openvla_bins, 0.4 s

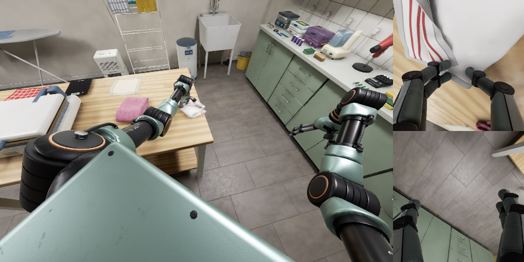R 520 40 604, 0 57 82, -85 -43 30, 126, tips 0 -75 146, 12 74 147, -12 74 147. L -90 -192 935, -12 30 95, -51 80 -32, 22, tips 0 20 145, 12 -20 146, -12 -19 146. Camera 681, 0 -57 -82

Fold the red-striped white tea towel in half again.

128 128 128 128 128 128 255 128 128 128 128 128 128 128 128 128 122 131 127 128 128 128 50 128 128 128 128 128 128 128 128 128
